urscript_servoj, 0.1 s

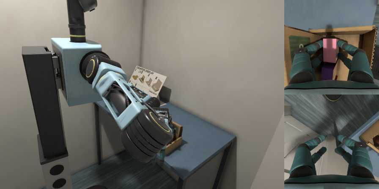R joints -22 77 -16 133 49 -73 4, 289 -318 895, 5 -5 -100, 70 71 0, 28, tips 19 -22 131, 19 22 131, -19 22 131, -19 -22 131. L joints 50 -9 -88 60 34 -55 87, 465 -179 857, 35 -32 -88, -93 -18 -31, 28, tips 19 20 130, 19 -24 130, -19 -20 130, -19 24 130. Torso joints 811. Base. Camera -121 -760 1457, 51 76 -39, 84 -54 6
servoj([-0.3878, 1.3357, -0.2715, 2.3197, 0.8570, -1.2771, 0.0635]) # right
rq_move(192) # right
set_thumb([0.019, -0.022, 0.131]) # right
set_index([0.019, 0.022, 0.131]) # right
set_middle([-0.019, 0.022, 0.131]) # right
set_ring([-0.019, -0.022, 0.131]) # right
servoj([0.8811, -0.1520, -1.5304, 1.0556, 0.6018, -0.9563, 1.5144]) # left
rq_move(191) # left
set_thumb([0.019, 0.020, 0.130]) # left
set_index([0.019, -0.024, 0.130]) # left
set_middle([-0.019, -0.020, 0.130]) # left
set_ring([-0.019, 0.024, 0.130]) # left
set_torso([0.811])
set_base([0.000, 0.000, 0.0000])

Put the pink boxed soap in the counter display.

set_thumb([0.019, -0.022, 0.132]) # right
set_index([0.019, 0.022, 0.132]) # right
set_middle([-0.019, 0.022, 0.132]) # right
set_ring([-0.019, -0.021, 0.131]) # right
servoj([0.8809, -0.1528, -1.5300, 1.0526, 0.6025, -0.9548, 1.5129]) # left
rq_move(174) # left
set_thumb([0.019, 0.025, 0.130]) # left
set_index([0.019, -0.029, 0.130]) # left
set_middle([-0.019, -0.025, 0.130]) # left
set_ring([-0.019, 0.029, 0.130]) # left
set_base([0.000, 0.000, -0.0001])
